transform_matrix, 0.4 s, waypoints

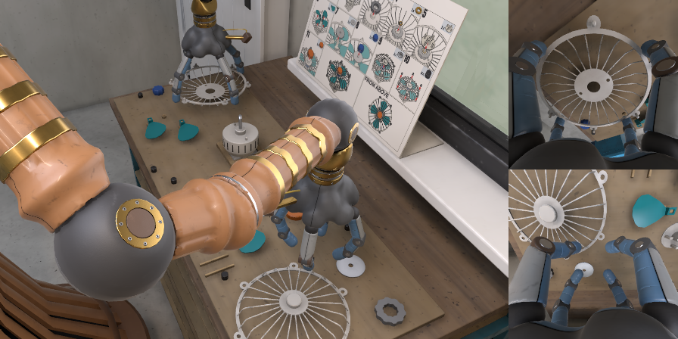R 607 -362 82, -1 0 -100, 72 70 0, 68, tips 0 -44 179, 44 0 179, 0 44 179, -44 0 179. L 649 294 69, 1 0 -100, 26 -97 0, 195, tips 0 114 175, 113 1 177, 0 -111 177, -112 0 177. Base. Camera 230 -881 819, 33 68 -65, 90 -43 0
right matrix: -0.696 0.718 -0.006 0.607 0.718 0.696 0.003 -0.362 0.006 -0.002 -1.000 0.082; gripper: 0.068; thumb: 0.000 -0.044 0.179; index: 0.044 0.000 0.179; middle: 0.000 0.044 0.179; ring: -0.044 0.000 0.179
left matrix: 0.966 0.260 0.005 0.649 0.260 -0.966 0.001 0.294 0.006 0.000 -1.000 0.069; gripper: 0.195; thumb: 0.000 0.114 0.175; index: 0.113 0.001 0.177; middle: 0.000 -0.111 0.177; ring: -0.112 0.000 0.177
base: 0.000 0.000 0.000

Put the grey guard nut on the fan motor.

right matrix: -0.703 0.712 0.002 0.661 0.712 0.703 0.000 -0.470 -0.002 0.001 -1.000 0.075; ring: -0.044 0.000 0.178
left matrix: 0.966 0.260 0.002 0.649 0.260 -0.966 0.000 0.294 0.002 0.000 -1.000 0.069; gripper: 0.191; thumb: 0.000 0.107 0.178; index: 0.097 0.000 0.181; middle: 0.000 -0.097 0.182; ring: -0.098 0.000 0.181
